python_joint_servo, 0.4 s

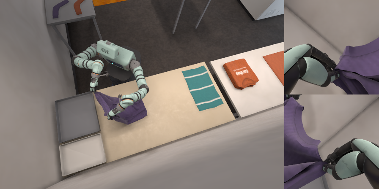R joints 135 29 -56 79 101 -124 111, 553 81 416, 38 2 -93, 92 7 38, 0, tips 16 37 103, 19 48 106, 5 42 103. L joints 110 68 -35 62 113 -93 23, 680 301 418, 35 -16 -92, -83 41 -38, 0, tips 13 -36 102, 17 -49 105, 3 -48 105. Torso joints 131. Base. Camera 766 565 1430, -32 -12 -94, -42 91 3
right.servo_j([2.364, 0.510, -0.983, 1.382, 1.759, -2.168, 1.940])
right.gripper.move(0.000)
right.move_thumb(0.016, 0.037, 0.103)
right.move_index(0.019, 0.048, 0.106)
right.move_middle(0.005, 0.042, 0.103)
left.servo_j([1.914, 1.179, -0.611, 1.075, 1.977, -1.616, 0.397])
left.gripper.move(0.000)
left.move_thumb(0.013, -0.036, 0.102)
left.move_index(0.017, -0.049, 0.105)
left.move_middle(0.003, -0.048, 0.105)
torso.move(0.131)
base.move(0.000, 0.000, 0.000)

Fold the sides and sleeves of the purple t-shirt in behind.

right.servo_j([2.304, 0.510, -1.041, 1.341, 1.709, -2.038, 1.863])
right.move_thumb(0.018, 0.065, 0.085)
right.move_index(0.015, 0.023, 0.093)
right.move_middle(0.004, 0.035, 0.099)
left.servo_j([1.845, 1.085, -0.553, 0.968, 1.916, -1.624, 0.336])
left.move_thumb(0.018, -0.063, 0.086)
left.move_index(0.016, -0.026, 0.094)
left.move_middle(0.004, -0.038, 0.100)
torso.move(0.174)
